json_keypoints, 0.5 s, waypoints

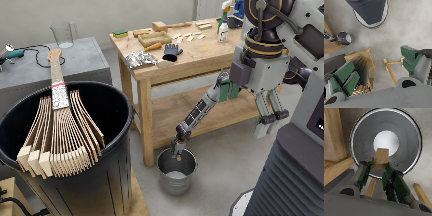R 334 -661 362, 11 -17 -98, 20 97 -15, 35. L 507 -28 1245, 0 0 -100, 0 100 0, 112. Camera 817 255 1572, -30 -72 -63, -92 39 0
{"right": {"points": [320.4, -640.6, 478.9, 328.5, -688.0, 365.6, 339.4, -634.7, 357.4]}, "left": {"points": [507.5, -28.3, 1364.9, 507.1, 37.9, 1245.0, 507.3, -94.1, 1244.7]}}

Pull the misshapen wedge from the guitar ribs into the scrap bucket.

{"right": {"points": [320.4, -640.3, 479.0, 322.3, -721.7, 371.0, 346.9, -600.7, 352.4]}, "left": {"points": [507.3, -28.2, 1364.9, 507.1, 37.9, 1244.9, 507.3, -94.1, 1244.8]}}
